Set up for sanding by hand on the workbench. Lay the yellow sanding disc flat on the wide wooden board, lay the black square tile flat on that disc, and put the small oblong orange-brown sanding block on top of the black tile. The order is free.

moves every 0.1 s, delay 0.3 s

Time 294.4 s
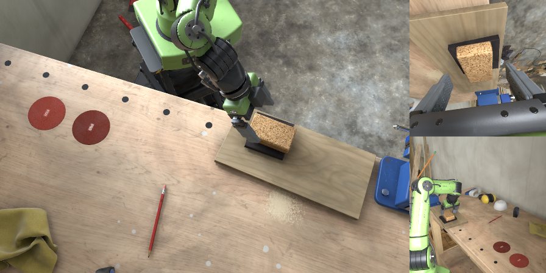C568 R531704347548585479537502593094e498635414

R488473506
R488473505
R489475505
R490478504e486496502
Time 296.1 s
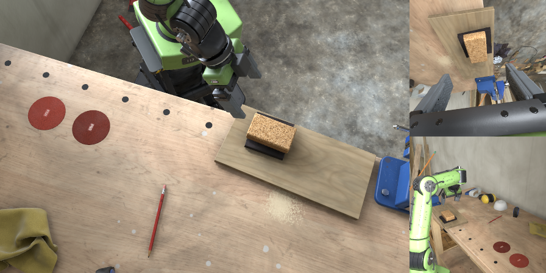C568 R522682351548586480537502593094e486630419

done
